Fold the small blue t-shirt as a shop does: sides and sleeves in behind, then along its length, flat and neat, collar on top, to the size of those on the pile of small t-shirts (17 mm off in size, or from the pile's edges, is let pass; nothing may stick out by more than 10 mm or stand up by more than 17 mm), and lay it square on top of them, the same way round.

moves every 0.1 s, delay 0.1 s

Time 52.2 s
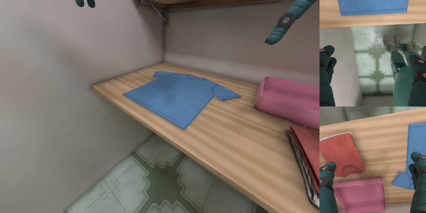C536 R556505285500600500431500572126t500425646i512574647m488574647e587462219 L470491317500600500569500428126t500575645i512426647m488426647e395429306 E546536

hold
E491500
E468500
E436500
E403499
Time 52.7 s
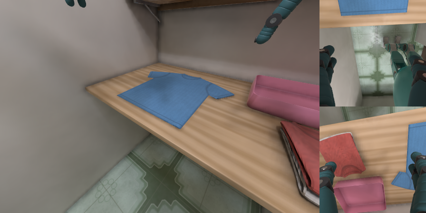C536 R553505287500600500428500569126t500425646i512574647m488574647e587462223 L466491316500600500572500431126t500575645i512426647m488426647e392429302 E542536

E378499
E364499
E363499
E377499
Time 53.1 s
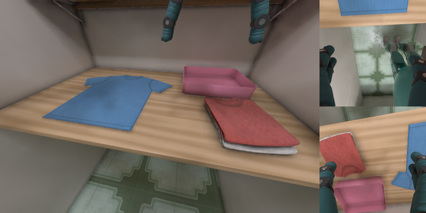C536 R523501305500600500404500530126t500425646i512574647m488574647e582458263 L432487291500600500596500471126t500575645i512426647m488426647e372426246 E508536

E403500
E439500
hold
hold
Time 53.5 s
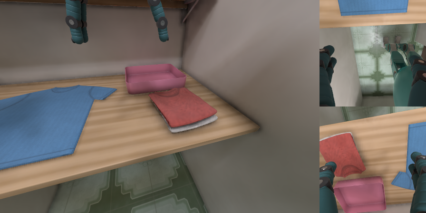C536 R482502312500600500401500483126t500425646i512574647m488574647e555458301 L408487258500600500598500517126t500575645i512426647m488426647e375426191 E489536

hold
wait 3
E501499
E514488
E541465
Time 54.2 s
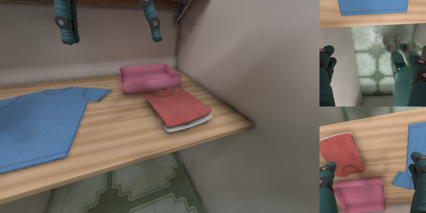C536 R479502311500600500402500479126t500425646i512574647m488574647e552459303 L407488255500600500598500521126t500575645i512426647m488426647e377426186 E488536

E574436
E603412
E618399
E615401
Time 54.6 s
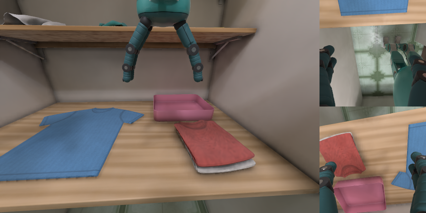C524 R501508309500600500400500506126t500425646i512574647m488574647e569465282 L416494274500600500600500495126t500575645i512426647m488426647e369433215 E507520

E594419
E560449
hold
hold
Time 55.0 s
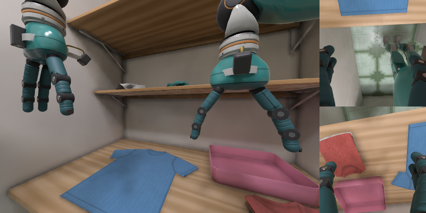C502 R537515301500600500411500547126t500425646i512574647m488574647e588472248 L446501304500600500589500454126t500575645i512426647m488426647e378440271 E529501

hold
hold
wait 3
B501500505
B504501516
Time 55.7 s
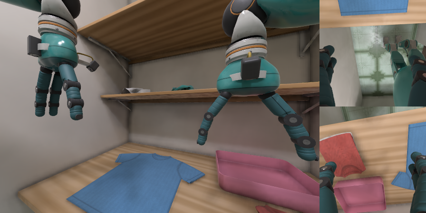C500 R539516302500600500413500550126t500425646i512574647m488574647e587473247 L447502309500600500587500450126t500575645i512426647m488426647e379441278 E530500

B508501528
B511502540
B514502550
B516503559
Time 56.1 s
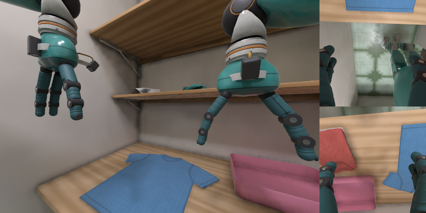C500 R537513301500600500413500549126t500425646i512574647m488574647e587470245 L445499306500600500587500452126t500575645i512426647m488426647e379438276 E530500

B517503566
B519503571
B520504575
B520504577
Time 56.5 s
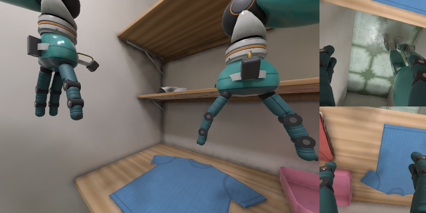C500 R535515305500600500412500547126t500425646i512574647m488574647e586472248 L444501309500600500588500453126t500575645i512426647m488426647e378440278 E530500

B520504576
B520504573
B519504569
B517503563
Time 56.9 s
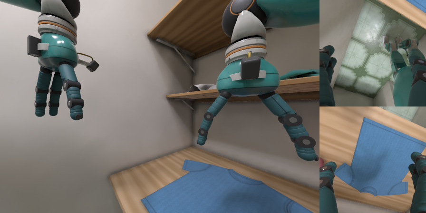C501 R533515301500600500411500545126t500425646i512574647m488574647e584472248 L441501302500600500589500455126t500575645i512426647m488426647e374440268 E530500

B514502555
B512502546
B509502535
B506501523
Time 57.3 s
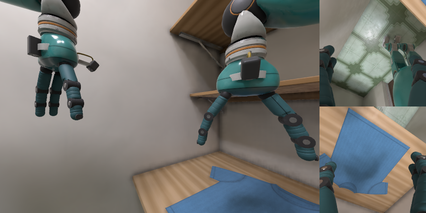C500 R536515303500600500413500549126t500425646i512574647m488574647e585472246 L444501309500600500587500451126t500575645i512426647m488426647e377441278 E530500

B503500511
hold
hold
hold
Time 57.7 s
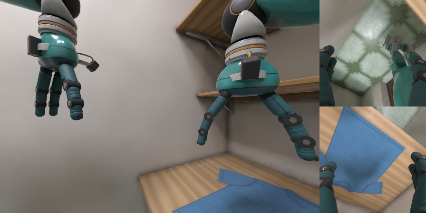C500 R537515299500600500413500550126t500425646i512574647m488574647e585472244 L446501306500600500587500450126t500575645i512426647m488426647e377440275 E530500

hold
hold
hold
hold
R500506500499500500500e501510503 L500505501499500500500e500507506
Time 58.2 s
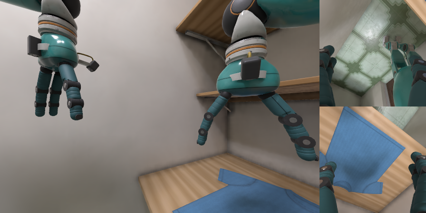C500 R537515299500600500413500550126t500425646i512574647m488574647e586472244 L446501306500600500587500450126t500575645i512426647m488426647e377440275 E530500

R500517501498500501500e505527510 L501514502498500501500e496533520
R500527501e509542516 L502523502498500502500e494584547
R501529501499500501500e511546517 L503527502e499608555
R500525501500500500500e508543515 L502527502e506595542
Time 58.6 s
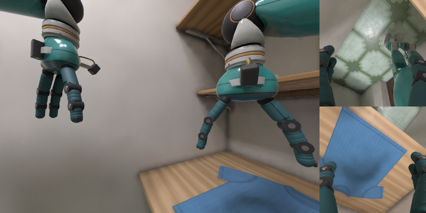C500 R542520301498600497414500551126t500425646i512574647m488574647e591480249 L450505308498600497586500450126t500575645i512426647m488426647e380454287 E530500

R500520500e505536513 L498522499e507566524
R499517498501500499500e504531512 L499518497501500500500e507548516
R500515499e503529511 L499517498e506539512
R500515500501500499500e502529510 L499517500501500500500e504531508
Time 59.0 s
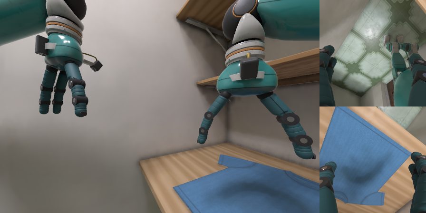C500 R540515303499600498413500550126t500425646i512574647m488574647e594482257 L449500309499600498587500450126t500575645i512426647m488426647e382472301 E530500

R500511500e501525510 L499514500501500499500e501521504
R500506499501500499500e500518508 L499508498e501513502
R499500499 L500501499501500500500
L500498500
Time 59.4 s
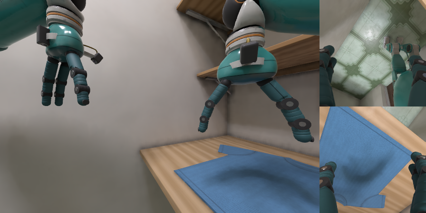C500 R540513302500600499413500550126t500425646i512574647m488574647e594485261 L448498308500600499587500450126t500575645i512426647m488426647e383475303 E530500

hold
R500503500 L500502500
hold
E494505
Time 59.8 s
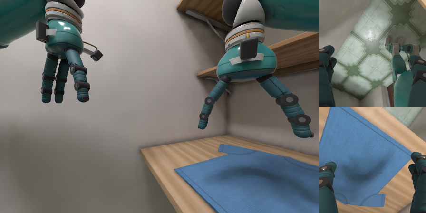C500 R540511302500600500413500550126t500425646i512574647m488574647e594484261 L449497309500600500587500450126t500575645i512426647m488426647e383473303 E530500

E473524
E441553
E411581
E396595
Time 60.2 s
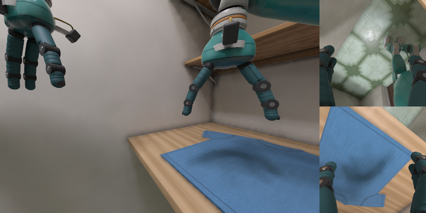C505 R533506308500600500409500541126t500425646i512574647m488574647e591479272 L441491305500600500591500459126t500575645i512426647m488426647e376468293 E522508

E401590
E427567
hold
hold
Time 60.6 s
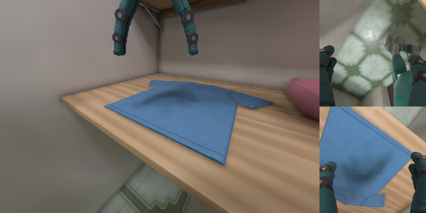C528 R500499312500600500400500502126t500425646i512574647m488574647e567472302 L417484273500600500600500498126t500575645i512426647m488426647e361461237 E498529

hold
hold
hold
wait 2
R507505505501503500500t500508500i500492500m500492500e511496500
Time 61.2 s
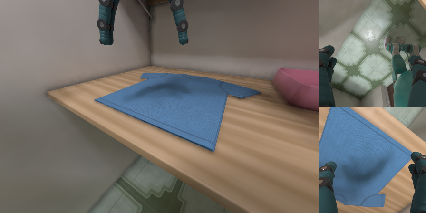C530 R493496311500600500400500495126t500425646i512574647m488574647e560469306 L412482267500600500600500505126t500575645i512426647m488426647e360458227 E497530

R515510509502507500500t500512500i500488500m500488500e521492500
R520513512503509499500t500511500i500489500m500489500e527488499
R521514513504510499500t500509499i500490499m500490499e528485497
R522515516504511499500t500507500i500489500m500489500e527483496
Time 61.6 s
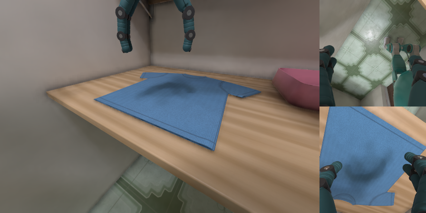C530 R499500315501600503400501506108t500437646i512562647m488562647e568465306 L412481267500600500600500505126t500575645i512426647m488426647e360458227 E497530

R523516518504512499500t500506500i500489500m500489500e526484495
R526518519504513499500t500506500i500488500m500488500e524494495
R528517520505513499500t500507500i500489500m500489500e523502494
R530518520505514499500t500507500i500489500m500489500
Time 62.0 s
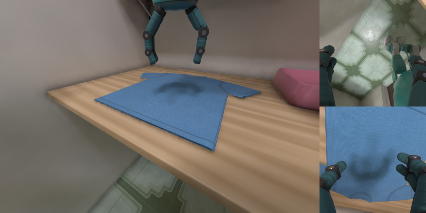C530 R510508323504600509403502524087t500445646i512549647m488549647e579460304 L412482267500600500600500505126t500575645i512426647m488426647e360458227 E497530

R530515521505515499500t500508500i500488500m500488500
R529515523505515499500t500508500i500495500m500495500
R528513525505515499500t500509500i500495500m500495500
R529511526504512499500t500509500i500497500m500497500
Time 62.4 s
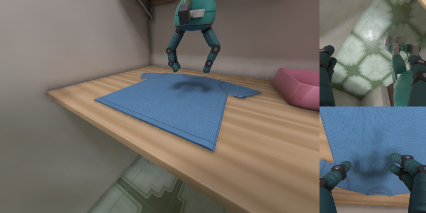C530 R523514333508598515411501545067t500454646i512538647m488538647e588463301 L412482267500600500600500505126t500575645i512426647m488426647e360458227 E497530

R530510526503508499500t500509500
R529508527t500504499i500493499m500493499
R529508527t500502500i500499500m500499500
R528507527t500502500
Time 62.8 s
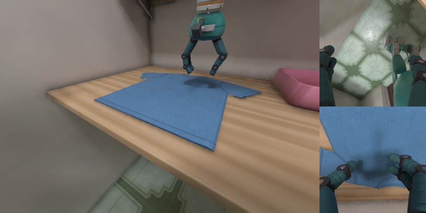C530 R536518345511598517416500554054t500462645i512533646m488533646e594465298 L412482267500600500600500505126t500575645i512426647m488426647e360458227 E497530

R527506527
R526505527
R526505526
R524504524
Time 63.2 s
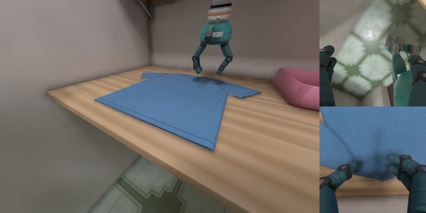C530 R548521357511598517416500554054t500464646i512534647m488534647e597466297 L412482267500600500600500505126t500575645i512426647m488426647e360458227 E497530

R521503522
R517502519
R514502516
R508501509
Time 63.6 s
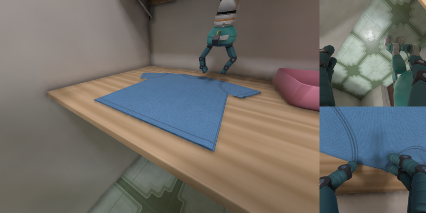C530 R557522366511598517416500554054t500464646i512534647m488534647e596466297 L412482267500600500600500505126t500575645i512426647m488426647e360458227 E497530

hold
R500500500
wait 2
R499500502 B498499500
R498500505 B495498500
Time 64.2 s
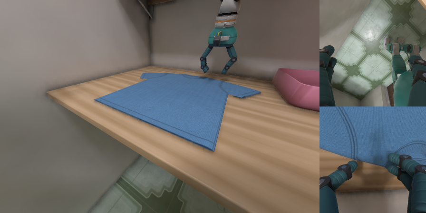C530 R558522367511598518416500554054t500464646i512534647m488534647e596466297 L412482267500600500600500505126t500575645i512426647m488426647e360458227 E497530

R497500508 B492497500
R496499510 B490497500
R495500511 B488496500
R495500511 B487496500
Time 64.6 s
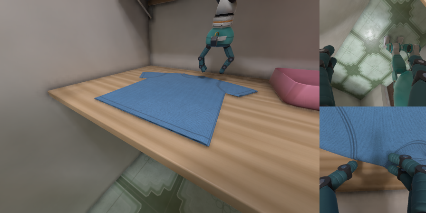C530 R556523371511598518415500553054t500464646i512534647m488534647e593467299 L413482266500600500600500506126t500575645i512426647m488426647e361459225 E497530

R496500511 B488496500
R496499510 B490496500
R496500508 B493497500
R498501504 B496499500
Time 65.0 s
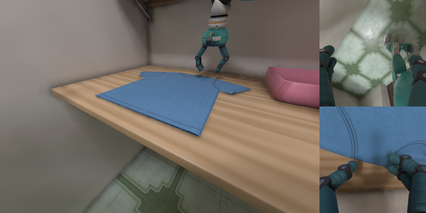C530 R557523377511598518416500554054t500464646i512534647m488534647e588467302 L414482269500600500600500505126t500575645i512426647m488426647e361459229 E497530

hold
hold
hold
hold
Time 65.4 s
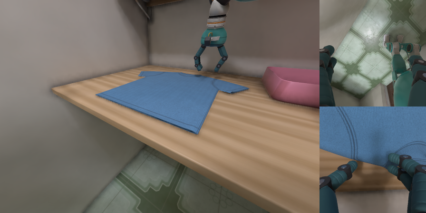C529 R556521376511598518416500555054t500464646i512534647m488534647e587466301 L413480268500600500600500504126t500575645i512426647m488426647e361457229 E497530

hold
R500500500
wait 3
L500501501500500499500
L501502503500500498500
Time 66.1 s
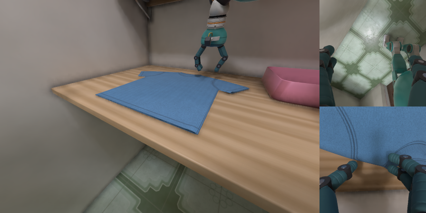C529 R556521376511598518416500555054t500464646i512534647m488534647e587466301 L413480268500600500600500504126t500575645i512426647m488426647e361457228 E497530

L502504506500499497500e500508505
L503506509500498495500e501514507
L505508513500499493500e500518508
L506510515500499492500e503519512
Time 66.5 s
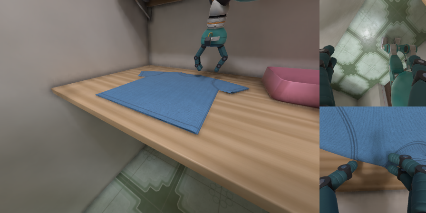C529 R556521376511598518416500555054t500464646i512534647m488534647e587466301 L414482271505600500600495506126t500575645i512426647m488426647e361461230 E497530

L509512518500499492500e503523515
L513514521499500491500e505525519
L517515523499501490500e508527523
L521516525499502490500e511528526
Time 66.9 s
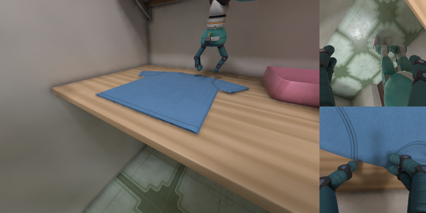C529 R556521376511598518416500555054t500464646i512534647m488534647e587465301 L420488280519598498598481507126t500575645i512426647m488426647e363473239 E497530

L527517526499503491500e515527531
L533517527499504492500e518524534
L539517527498505493500e522522538
L544516526498507494500e527519541
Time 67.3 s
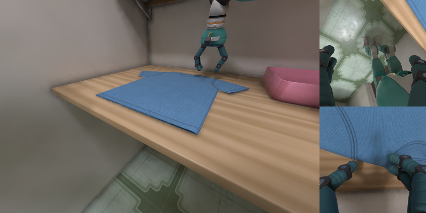C529 R556521376511598518416500555054t500464646i512534647m488534647e587466301 L431495289530595495595470503126t500575645i512426647m488426647e368482250 E497530

L549515524499508496500
L553514521499510498500
L556513517500511499500e538505542
L558512513501511501500e539499539
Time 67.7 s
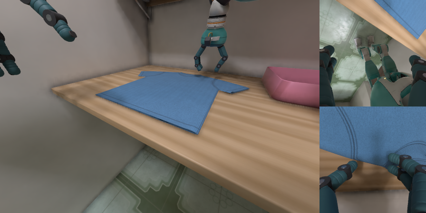C529 R556521376511598518416500555054t500464646i512534647m488534647e587466301 L452501300535593488593464492126t500575645i512426647m488426647e382488269 E497530

L557512509502511503500e541495537
L555511505503512505500e542492534
L551511502505512506500e541489530
L547510499506511507500e542486527
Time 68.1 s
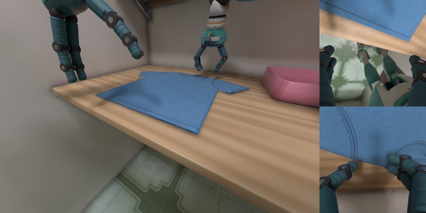C529 R556521376511598517416500555054t500464646i512534647m488534647e587466301 L480507304526595484591470472126t500575645i512426647m488426647e406485288 E497530

L542510497506510508500e540485522
L537509497506510508500e538484518
L531509497507509507500e533484514
L526509497507508507500e529486511
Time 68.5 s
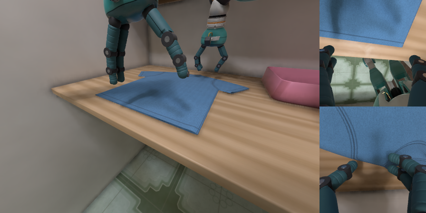C529 R556521376511598518416500555054t500464646i512534647m488534647e587465301 L495511303513598489589483458126t500575645i512426647m488426647e419480295 E497530

L521507497506507506500e525487508
L516506498505505505500e520489506
L511505499504504504500e515491504
L507503499503503503500e510494502
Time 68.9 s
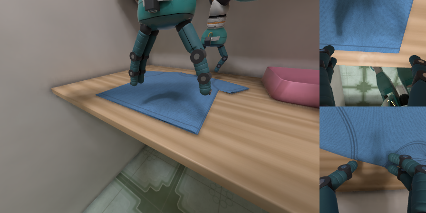C529 R556521376511598518416500555054t500464646i512534647m488534647e587466301 L505515302503600497585496448126t500575645i512426647m488426647e430474299 E497530

L504501499
L501501500501500500500
hold
hold
